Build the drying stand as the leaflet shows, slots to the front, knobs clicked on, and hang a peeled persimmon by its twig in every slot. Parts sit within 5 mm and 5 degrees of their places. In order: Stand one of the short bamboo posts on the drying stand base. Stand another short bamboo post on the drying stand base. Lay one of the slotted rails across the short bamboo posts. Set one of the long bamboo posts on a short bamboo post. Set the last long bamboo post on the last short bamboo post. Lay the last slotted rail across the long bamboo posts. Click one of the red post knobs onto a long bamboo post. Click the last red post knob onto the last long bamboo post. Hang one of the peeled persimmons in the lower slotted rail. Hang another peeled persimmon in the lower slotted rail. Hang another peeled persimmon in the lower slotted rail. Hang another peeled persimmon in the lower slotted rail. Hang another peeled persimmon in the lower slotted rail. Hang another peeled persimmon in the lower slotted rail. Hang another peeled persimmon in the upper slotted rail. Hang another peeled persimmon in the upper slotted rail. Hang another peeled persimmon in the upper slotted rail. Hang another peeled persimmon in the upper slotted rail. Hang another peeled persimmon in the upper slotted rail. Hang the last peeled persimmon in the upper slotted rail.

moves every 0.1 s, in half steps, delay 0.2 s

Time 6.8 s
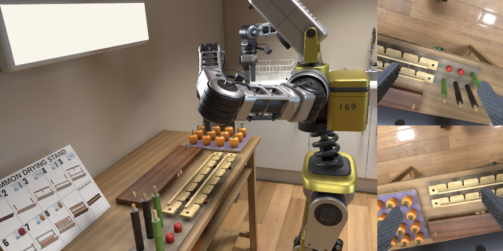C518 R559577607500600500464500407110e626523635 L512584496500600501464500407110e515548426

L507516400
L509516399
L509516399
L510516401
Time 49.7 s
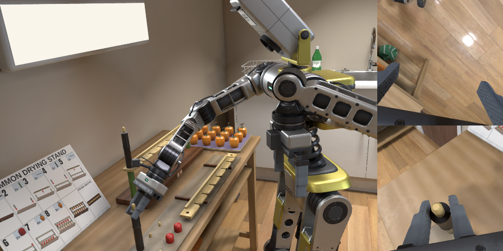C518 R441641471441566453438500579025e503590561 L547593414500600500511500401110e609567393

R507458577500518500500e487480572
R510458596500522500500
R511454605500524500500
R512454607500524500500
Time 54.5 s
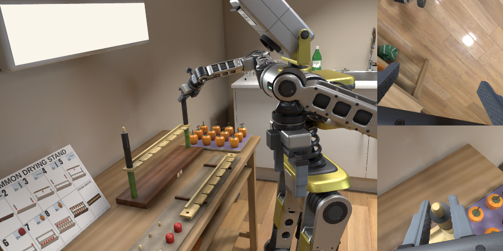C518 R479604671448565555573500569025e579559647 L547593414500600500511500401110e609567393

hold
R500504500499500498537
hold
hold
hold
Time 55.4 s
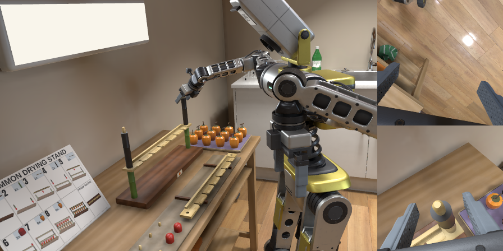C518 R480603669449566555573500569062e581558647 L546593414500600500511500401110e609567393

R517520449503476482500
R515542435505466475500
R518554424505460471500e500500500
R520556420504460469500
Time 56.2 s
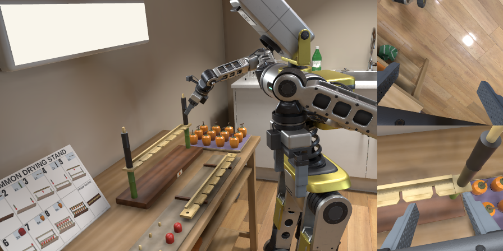C518 R489613644451579538537479591062e582557647 L547593414500600500511500401110e609567393

R520556420505460471500
R520556420504458469500
R523554421506458468500
R524554423507460470500
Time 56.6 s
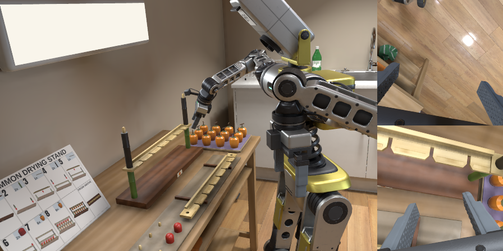C518 R493626626460587527502471596062e575558647 L547593414500600500511500401110e609567393

R522554424505460471500
R522554424504460469500
R525554424504460469500
R525554424504460469500
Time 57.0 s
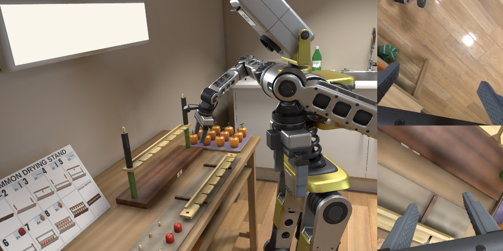C518 R498637609474594521465471589062e561564647 L547593414500600500511500401110e609567393

R523554425504458469500e419544467
R522552424505458471500e418548458
R522550427505460471500e423552450
R524552427506460468500e425552443
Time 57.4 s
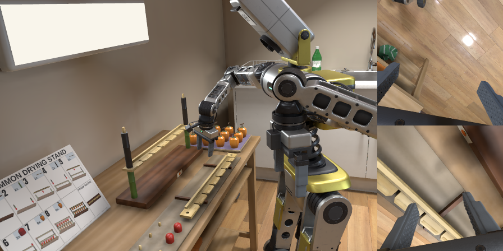C518 R504650593491598518434480572062e544574642 L547593414500600500511500401110e609567393

R520546435504464473500
R518536446503470479500
R513524465503480486500
R505510485
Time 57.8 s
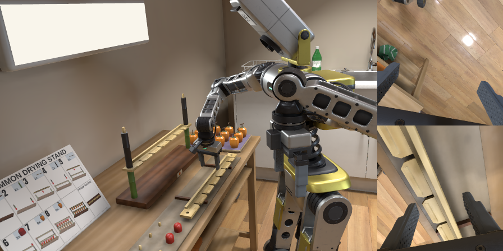C518 R509661576507597522412496546062e526587627 L546593414500600500511500401110e609567393

R501502497499498498500
hold
hold
R498526501500502500500
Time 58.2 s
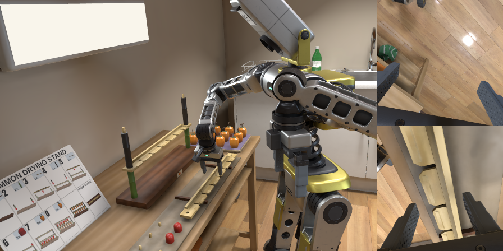C518 R510663573511597524409500540062e525589625 L547593414500600500511500401110e609567393

R499550503
R501554502
R500544500
R500526500
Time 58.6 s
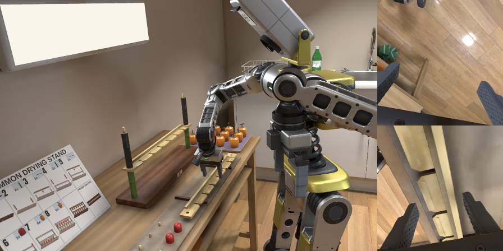C518 R510670573511596524409500541062e525592624 L547593414500600500511500401110e609567393

hold
hold
hold
R500498500500500500460
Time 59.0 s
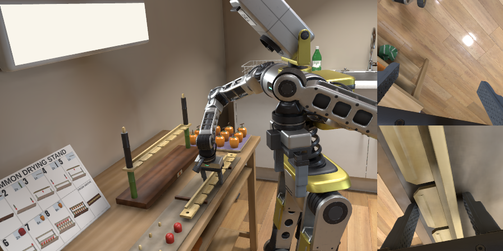C518 R510675573511597524409500541062e525593623 L547593414500600500511500401110e609567393

R500500500500500500460
R500500500500500500460
R500500500500500500490
R498486501500500500490
R498462501500500500490
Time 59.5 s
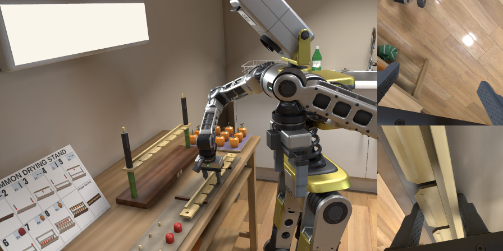C518 R510675573511597524409500541046e525593623 L547593414500600500511500401110e609567393

R487444509
R468440521
R451434531
R446426535
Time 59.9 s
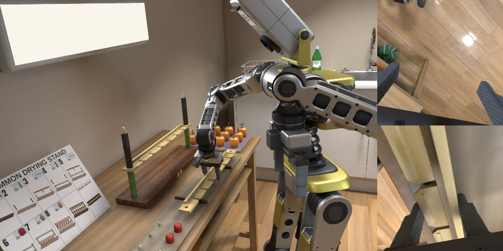C518 R508666575511597524409500541046e525588626 L547593414500600500511500401110e609567393

R448418534
R450412532
R451410531
R453410530
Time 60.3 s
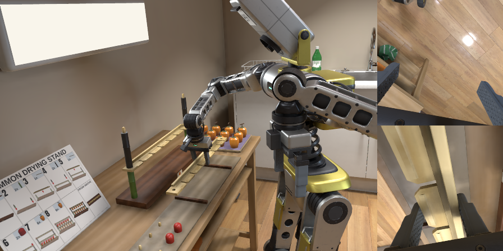C518 R496650582511597523409500541046e526580630 L547593414500600500511500401110e609567393

R455410529e496460505
R455410529
R455410529
R455410529
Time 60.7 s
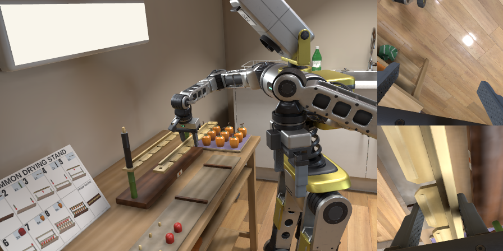C518 R488632588511597523409501541046e526574631 L547593414500600500511500401110e609567393

R454410528e487454494
R454410528e489440490
R453410530e490432488
R453412530e488430482
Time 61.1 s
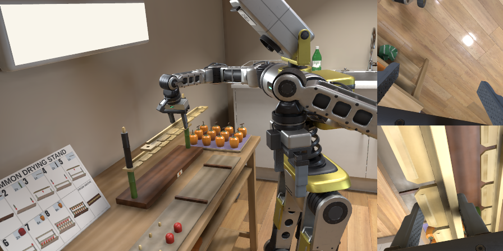C518 R476610595511597523409501541046e523562630 L547593414500600500511500401110e609567393

R446424535e488436477
R438444540e483444470
R438472540e485456469
R446500535e482478471
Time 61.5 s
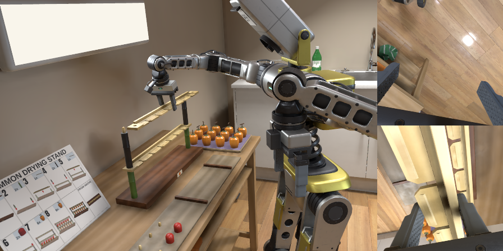C518 R467594601511597523409501541046e521551626 L547593414500600500511500401110e609567393

R463514524
R483512511501498502500
hold
hold
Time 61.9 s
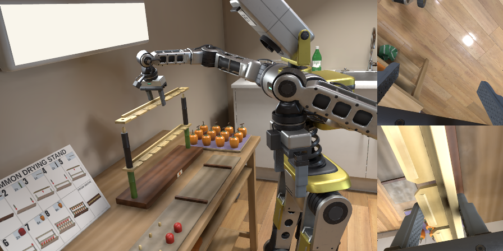C518 R455592609511597523409501541046e517546620 L546593414500600500511500401110e609567393

hold
hold
R502510499
R501518497
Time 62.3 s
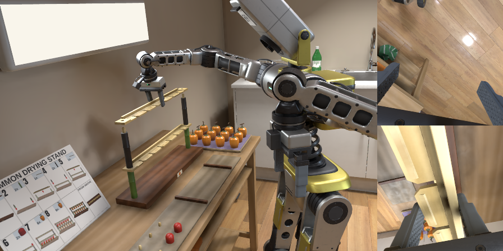C518 R455593609510597524408500540046e517546621 L546593414500600500511500401110e609567393

R502520499
R500516500
R500516500
R500518500
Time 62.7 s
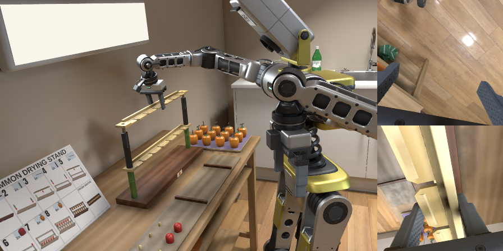C518 R456597608511597524409500540046e517547621 L547593414500600500511500401110e609567393

R500524500
R500526500
R500516500
R500506500
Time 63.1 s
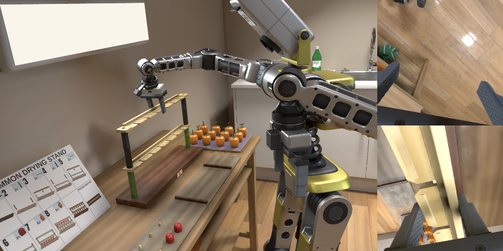C518 R455602608511597524409500540046e517549622 L547593414500600500511500401110e609567393

hold
hold
R500504500500500500516
hold
hold
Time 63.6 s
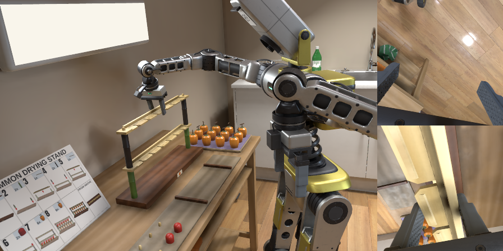C518 R456602608511597524409500541046e517550622 L547593414500600500511500401110e609567393

hold
R500494500
R500468500
R501442497
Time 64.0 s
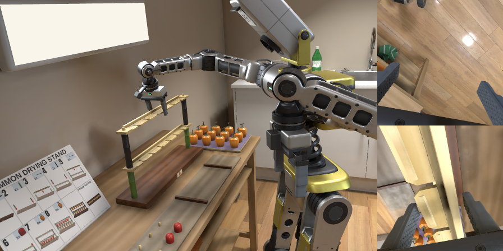C518 R456603608511597524409500541062e517550622 L547593414500600500511500401110e609567393

R503442486498502501500
R505460471497504502500
R508488445494506506500
R512510419491506508500
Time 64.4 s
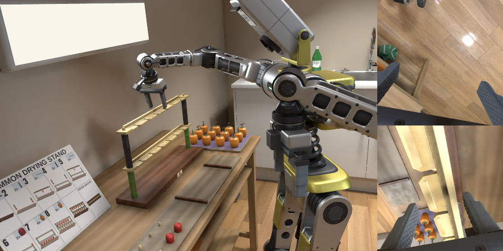C518 R456593607510597523409500541062e517546621 L547593414500600500511500401110e609567393

R515520402487508509500
R517520397487510509500e491500489
R516522395487510509500e487498484
R516524395485510510500e486500483
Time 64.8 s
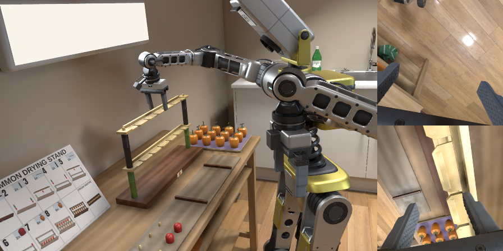C518 R459594588505599515412498547062e516546619 L547593414500600500511500401110e609567393

R516530395485510510500
R517534397486510511500
R516540399486510511500
R515544402485510510500
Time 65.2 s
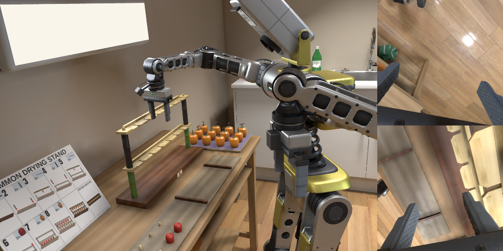C518 R462599568500600506415496553062e513547616 L547593414500600500511500401110e609567393

R513550406485510510500
R513556409485510510500
R513562413486510511500
R512566416486510511500
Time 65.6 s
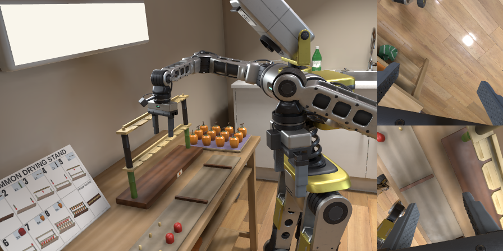C518 R465610544491599495420496560062e507552608 L547593414500600500511500401110e609567393

R512570419486510511500e477528457
R510574422485510510500
R510574422487510509500
R511574424488510510500
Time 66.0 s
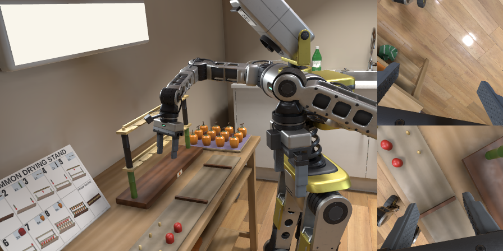C518 R468625526482597486426496567062e502558599 L547593414500600500511500401110e609567393

R511574424486510511500
R509574425486510511500
R509572425488510510500
R507570426488510510500
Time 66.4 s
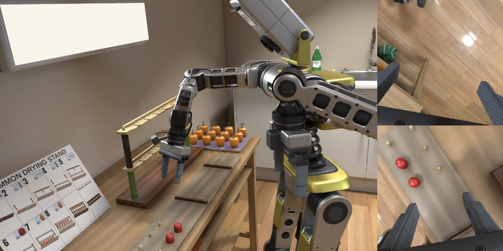C518 R470639511475595479430498572062e499566590 L547593414500600500511500401110e609567393

R506560439489508509500
R504546455491506508500
R501524476
Re500500493
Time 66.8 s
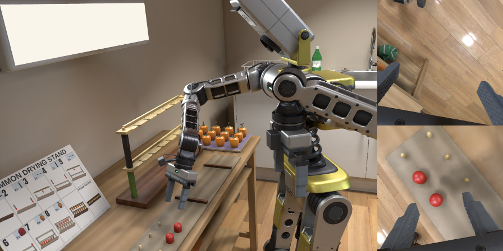C518 R472654496467591473436500577062e499578578 L547593414500600500511500401110e609567393

hold
hold
R498526501500500500486
R498550501
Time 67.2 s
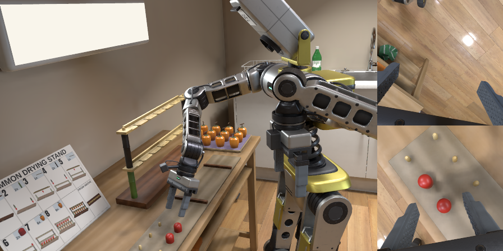C518 R473657493465589471437500577062e499580575 L547593414500600500511500401110e609567393

R500558500
R500550500
R501544502
R500538500
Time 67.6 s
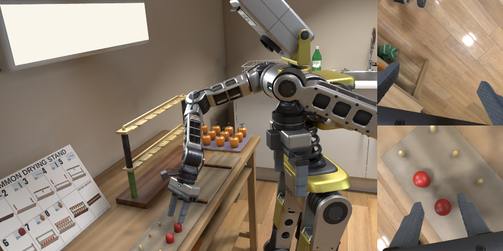C518 R472665493465589471437500577048e500585573 L547593414500600500511500401110e609567393

R500524500
hold
hold
hold
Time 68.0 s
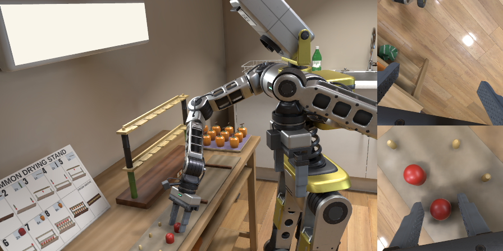C518 R472673493465589471437500577048e502590571 L547593414500600500511500401110e609567393

R500500500501500502460
R500500500500500500460
R500500500500500500467
hold
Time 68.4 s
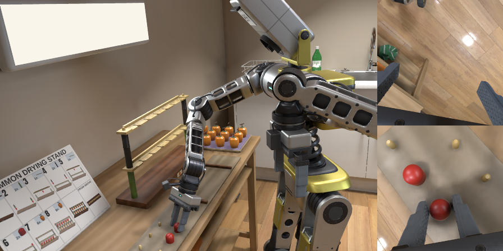C518 R472673493465589471437500577027e502591571 L547593414500600500511500401110e609567393

R500484500
R501458502e489468509
R491434513500504500500
R479422530500510500500
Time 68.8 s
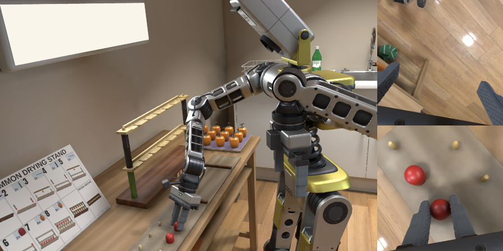C518 R472671493465589471437500577027e502590572 L547593414500600500511500401110e609567393

R469416544499514498500
R463412550499514498500
R461410551500514500500e495438548
R463408553502516499500
